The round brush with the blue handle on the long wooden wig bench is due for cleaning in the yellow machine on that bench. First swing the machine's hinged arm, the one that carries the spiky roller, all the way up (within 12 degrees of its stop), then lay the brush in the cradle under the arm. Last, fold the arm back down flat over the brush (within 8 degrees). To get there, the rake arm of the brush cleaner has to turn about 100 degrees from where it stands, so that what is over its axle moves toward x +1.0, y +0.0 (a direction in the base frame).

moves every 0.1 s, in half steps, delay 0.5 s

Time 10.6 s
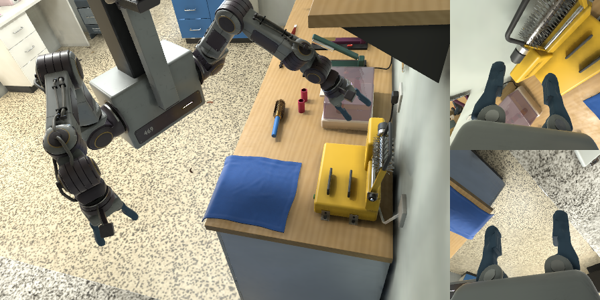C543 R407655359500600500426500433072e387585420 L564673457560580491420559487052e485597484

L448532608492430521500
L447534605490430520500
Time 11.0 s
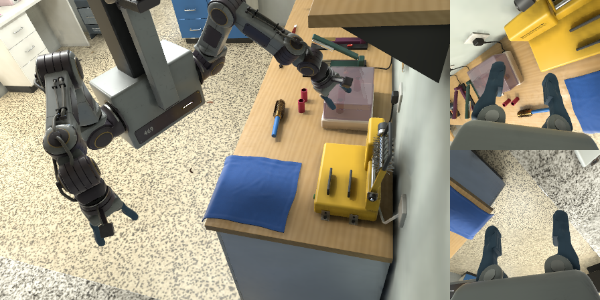C543 R407655359500600500426500433072e387585421 L555674475549586513426549454052e481593488

L455546599485432515500
L457550600484430512500
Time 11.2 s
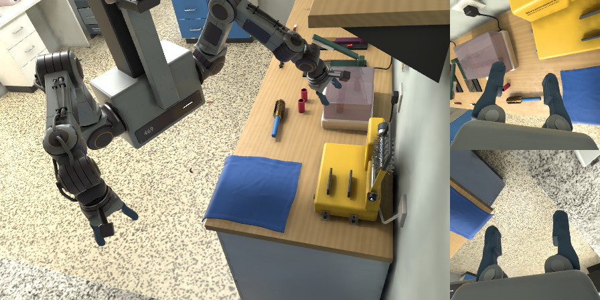C543 R407655359500600500426500433072e387585420 L551676485540589520434543439052e481591491

L457552598485432510500
L458556594483432510500
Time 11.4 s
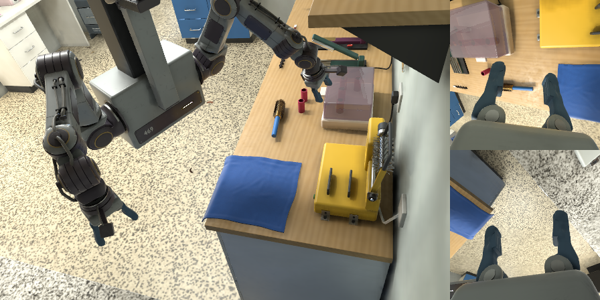C543 R407655359500600500426500433072e387585420 L546679494530592524446537425052e483590495

L459562590481434507500e533520568
L461566586480434505500e532524549
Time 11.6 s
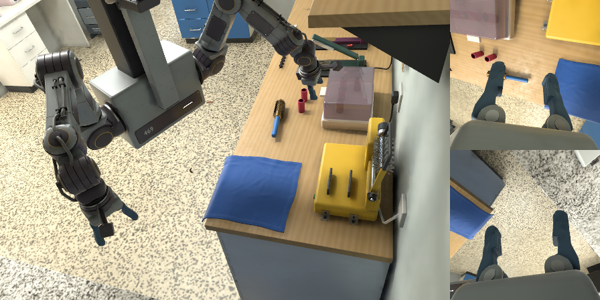C543 R407655359500600500426500433072e387585420 L542683503521595525461532414052e485589500

L460568582481434501500e532526532
L461568578480432498500e536530527
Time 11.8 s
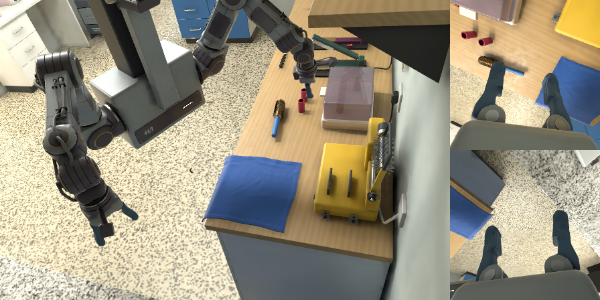C543 R407655359500600500426500433072e387585420 L539687511512596524479526406052e488590506

L460568574480432496500e540536526
L455566568483432495500e540542526
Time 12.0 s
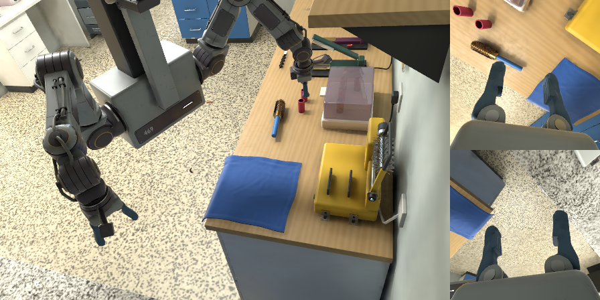C543 R407655359500600500426500433072e387585420 L535692520505598520499520402052e492591513

L449566560485432494500e535544543
L441572552491432495500
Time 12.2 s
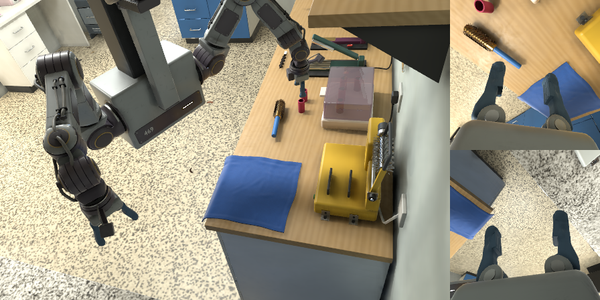C543 R407655359500600500426500433072e387585421 L531699527500599515518514403052e494593518

L437578546497432497500
L437580538501430498500
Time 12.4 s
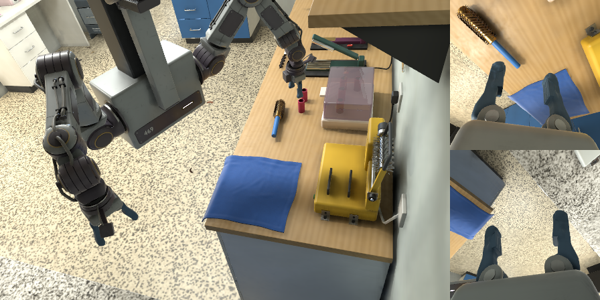C543 R407655359500600500426500433072e387585421 L528705534498600508538508408052e498596521

L442578529501432498500e527564551
L451570517500436500500e527564537
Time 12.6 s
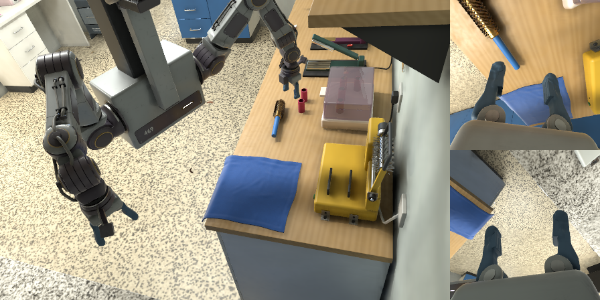C543 R407655359500600500426500433072e387585421 L524711540498600503557503418052e502599523

L463564512500446500500
L477552506500464500500
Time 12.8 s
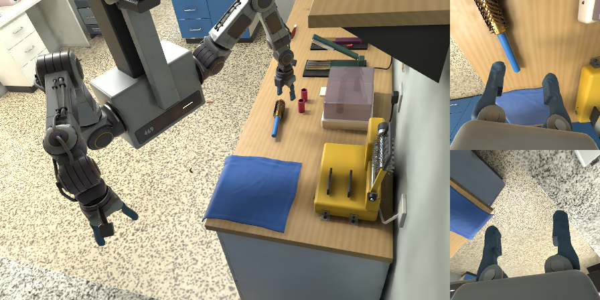C543 R407655359500600500426500433072e387585421 L519717545499600500573500431052e504603528

L486542504
L493524502
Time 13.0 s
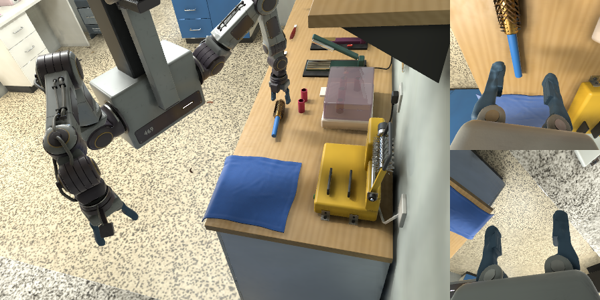C543 R407655359500600500426500433072e387585421 L513725548500600500586500449052e507609534

hold
L498502499
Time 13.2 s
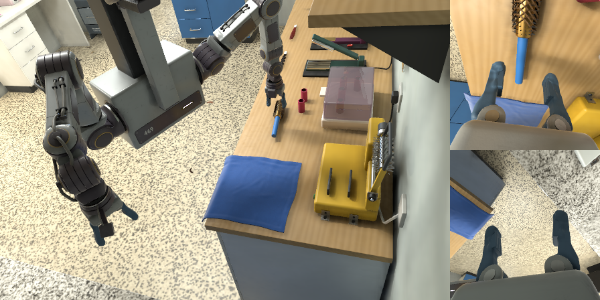C543 R407655359500600500426500433072e387585421 L509731550500600500594500466052e509615538

hold
hold
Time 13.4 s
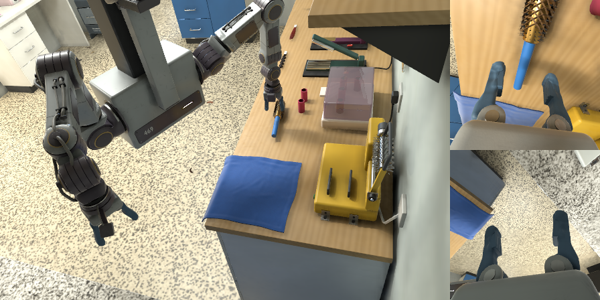C543 R407655359500600500426500433072e387585421 L507736550500600500597500476052e511620541

L502514499
L505530497
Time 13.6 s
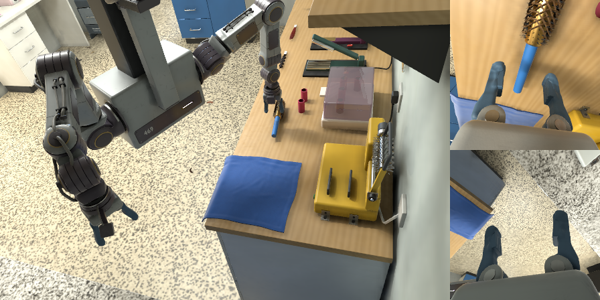C543 R407655359500600500426500433072e387585421 L507738550500600500597500477052e511622542

L506548495
L506560495
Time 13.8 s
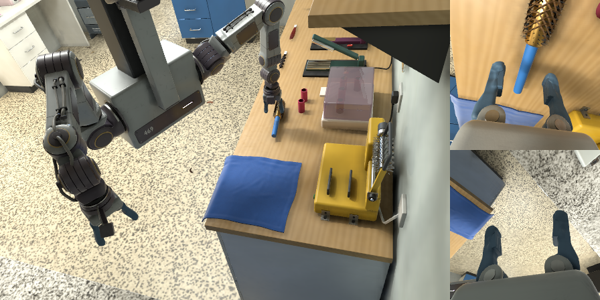C543 R407655359500600500426500433072e387585421 L507738550500600500597500477052e511623543

L504566495
L504564495501500498476
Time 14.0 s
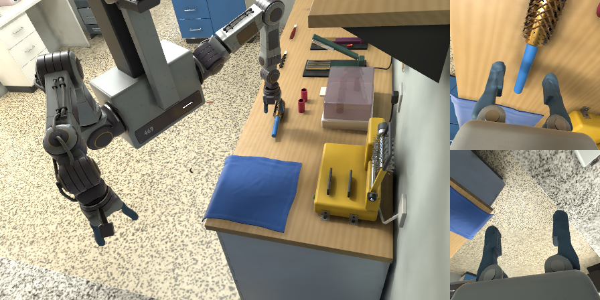C543 R407655359500600500426500433072e387585421 L507738550500600500597500477052e511623543

L501550498
L500536500
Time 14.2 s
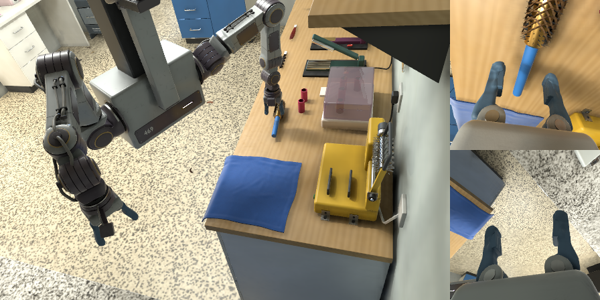C543 R407655359500600500426500433072e387585421 L507741550500600500597500477052e512625544

hold
L502508499500500500500
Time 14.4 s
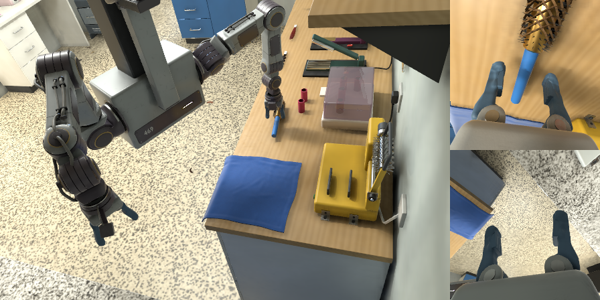C543 R407655359500600500426500433072e387585421 L508747549500600500597500477052e512629546

hold
L500500500500500500472
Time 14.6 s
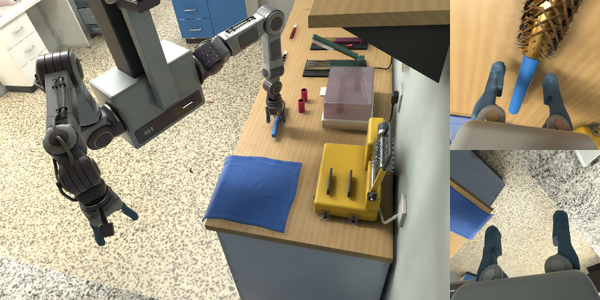C543 R407655359500600500426500433072e387585421 L508753549500600500597500477051e511635550

hold
hold
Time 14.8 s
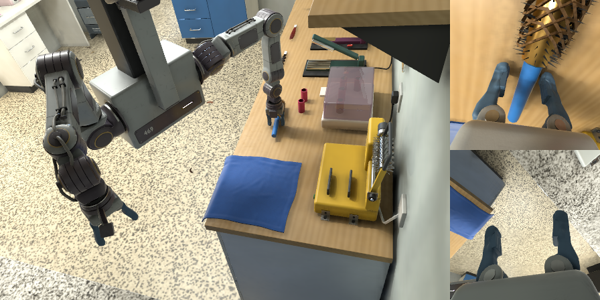C543 R407655359500600500426500433072e387585421 L508756549500600500597500477037e510639552

hold
hold
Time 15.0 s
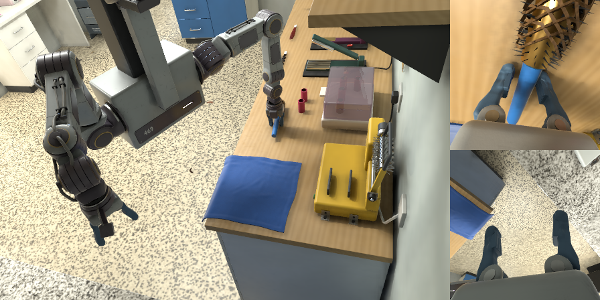C543 R407655359500600500426500433072e387585421 L508756549500600500597500477028e510640553

hold
hold
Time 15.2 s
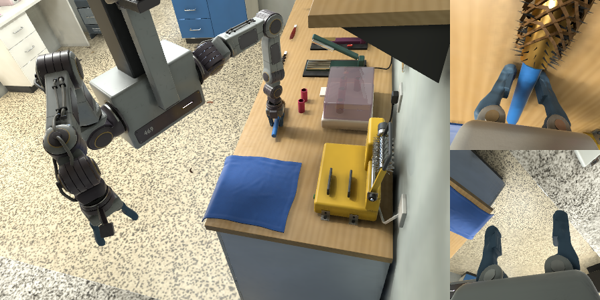C543 R407655359500600500426500433072e387585421 L508756549500600500597500477020e510640553

hold
L500482500
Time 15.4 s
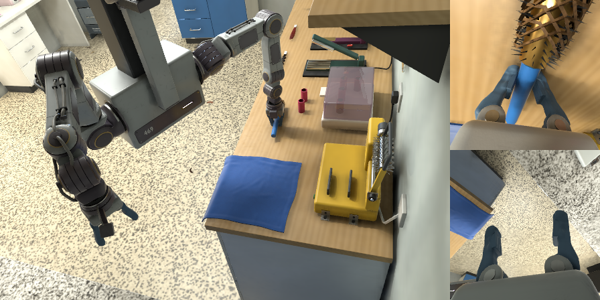C543 R407655359500600500426500433072e387585421 L508756549500600500597500477015e510640553

L502460501
L510424501500504500500
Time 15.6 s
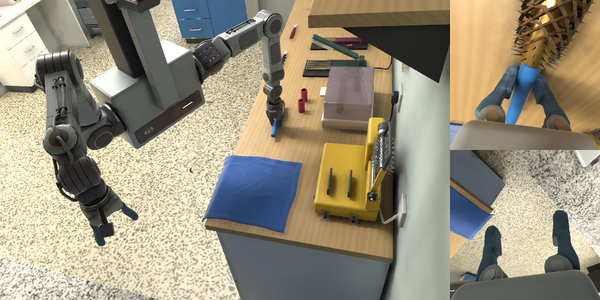C543 R407655359500600500426500433072e387585421 L508756549500600500597500477014e510640553

L519394499500512500500
L535372495500530500500e496380420
L548366491499550502500e480378417
L563374489499566502500e470394423
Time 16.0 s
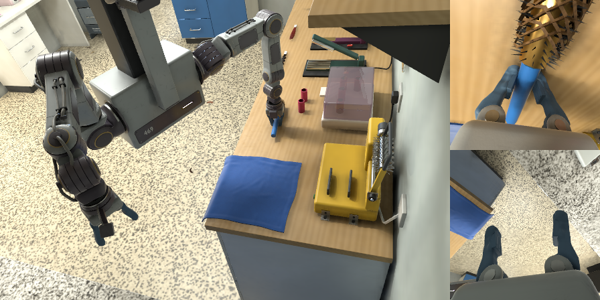C543 R407655359500600500426500433072e387585421 L508755549500600500597500477014e510639552

L575386486499572502500e467414428
L576398480500574500500e468434437
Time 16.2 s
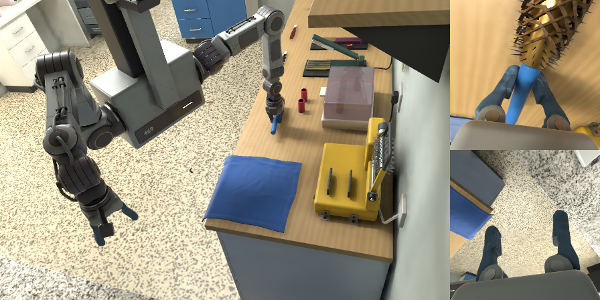C543 R407655359500600500426500433072e387585421 L508750549501600500597499476014e512634548

L576408474500574500500e471448442
L568422466502572501500e476462447
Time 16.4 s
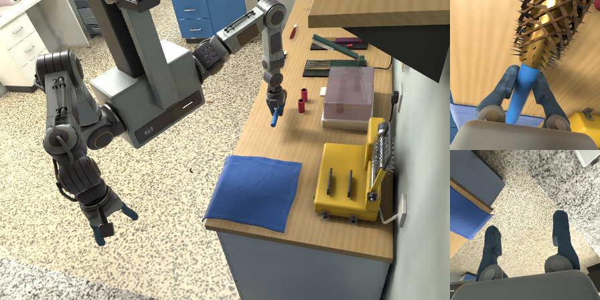C543 R407655359500600500426500433072e387585420 L511739549501600500595499470014e512623541

L560434459502572501500e481472451
L543448452500574500500e483478451
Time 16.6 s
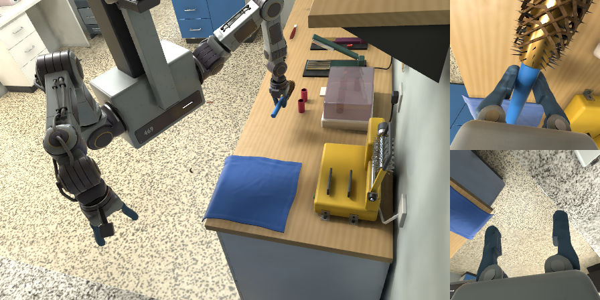C543 R407655359500600500426500433072e387585421 L516727548500600500588499452014e510613534

L529458448500574500500
L523468442500574500500
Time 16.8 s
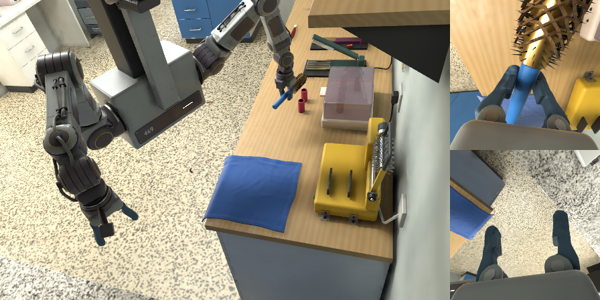C543 R407655359500600500426500433072e387585421 L523718546500600499575500434014e507606528

L518476437500572500500
L517484428500572500500
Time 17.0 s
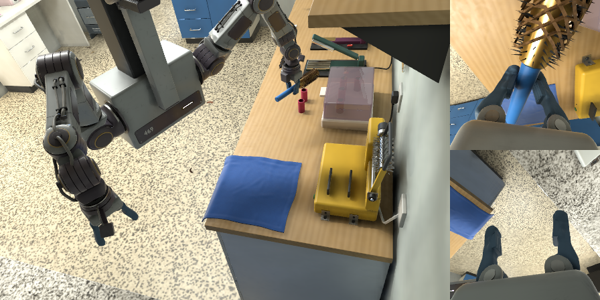C543 R407655359500600500426500433072e387585421 L529710544500600500559500419014e504602524

L512490422500572500500
L511500420500572500500
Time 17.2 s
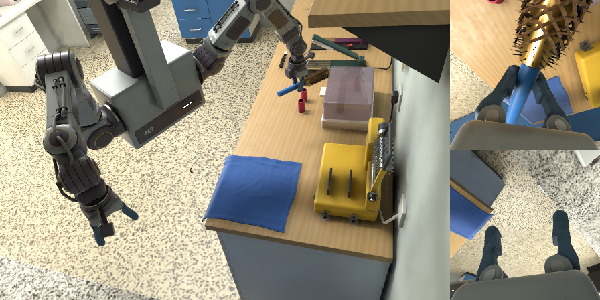C543 R407655359500600500426500433072e387585421 L533705540500600500540500408014e503600519

L509508419500572500500
L509516419502572499500
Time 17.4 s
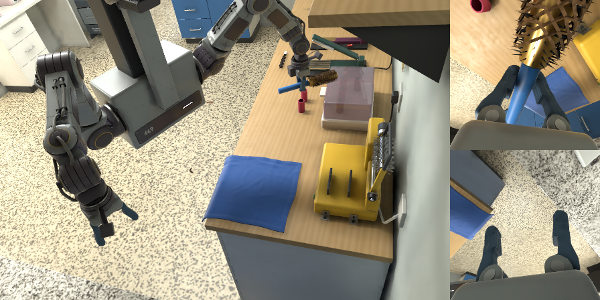C543 R407655359500600500426500433072e387585421 L535702535500600500518500402014e502599515

L511520420502572499500
L513524418503572497500
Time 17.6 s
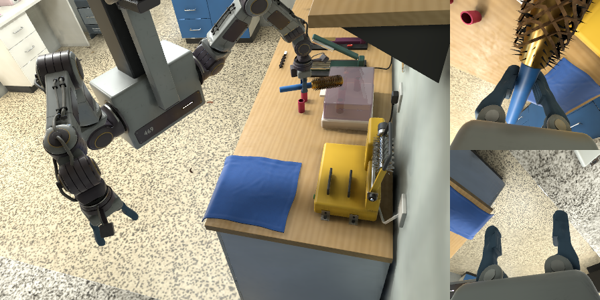C543 R407655359500600500426500433072e387585421 L537701529500600500495500400014e501599510

L516528417501570496500
L517532418501570496500
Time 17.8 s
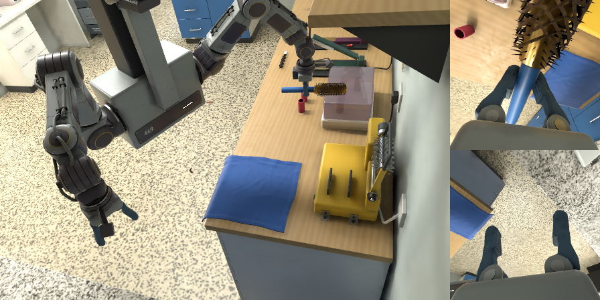C543 R407655359500600500426500433072e387585421 L538700522500600501473501404014e500599505

L517534418501572496500
L521538419501572496500
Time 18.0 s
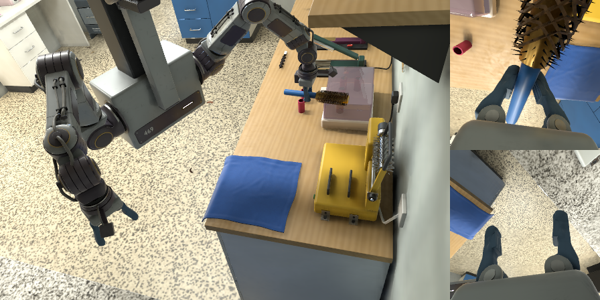C543 R407655359500600500426500433072e387585421 L538701515500600501453501412014e500600500

L523540419499572498500
L527540422499572498500
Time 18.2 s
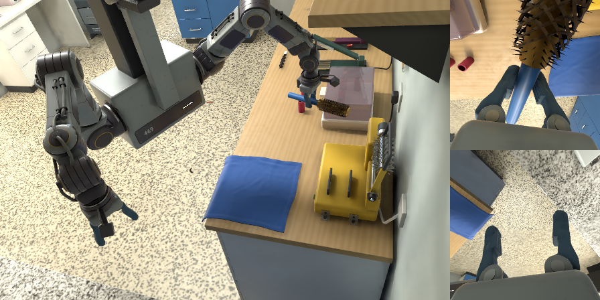C543 R407655359500600500426500433072e387585421 L540704507501600502434502425014e500603495

L528540423499572496500
L533542422499572496500
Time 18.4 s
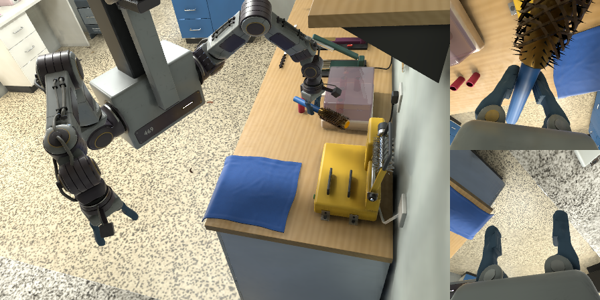C543 R407655359500600500426500433072e387585421 L541706500502600502420503441014e500605490

L537542423499568496500
L546544428497554497500
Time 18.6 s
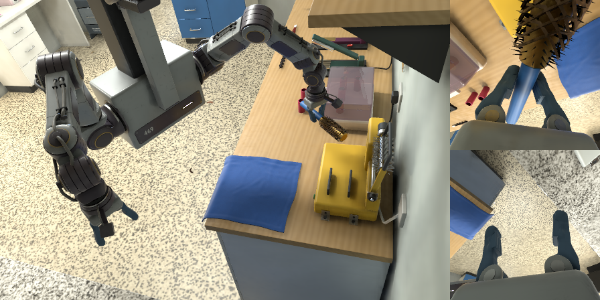C543 R407655359500600500426500433072e387585421 L543710493504600502408504460014e500609486

L554544436497536497500
L549534452499520498500
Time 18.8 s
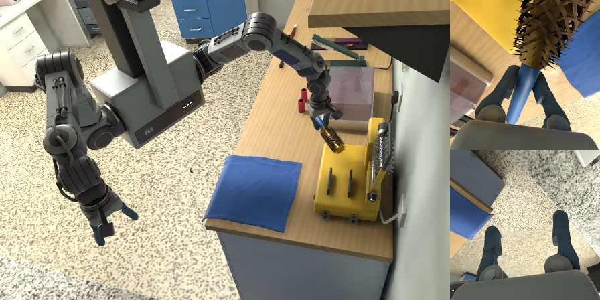C543 R407655359500600500426500433072e387585421 L545713486504600502402504481014e501614483

L539520467499508498500
L521508483
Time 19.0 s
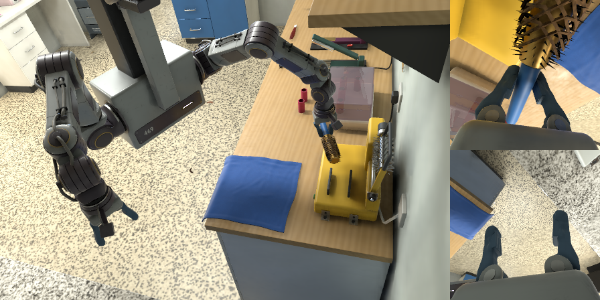C543 R407655359500600500426500433072e387585421 L548717479505600501400505503014e502619480

hold
L504500499
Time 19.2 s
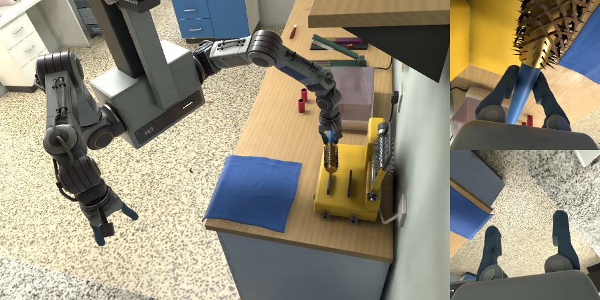C543 R407655359500600500426500433072e387585421 L551721472506600499403506522014e504625478

hold
hold
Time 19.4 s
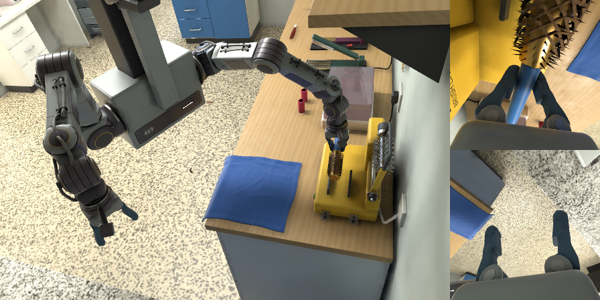C543 R407655359500600500426500433072e387585421 L556725467506600499405506530014e506631479

hold
hold
